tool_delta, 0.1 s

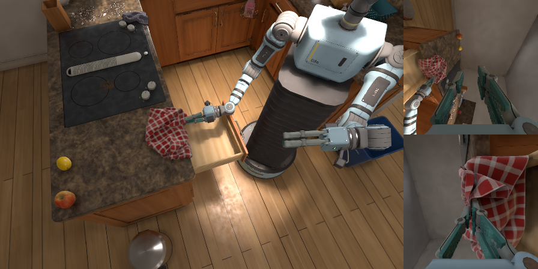R -76 1030 596, -97 13 -22, 15 99 -6, 3. L 269 617 278, -97 24 5, -25 -96 -13, 30. Camera 1970, 0 90 44, 100 0 0

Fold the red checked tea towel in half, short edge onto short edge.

R492474504495496513498 L500500500500500500500
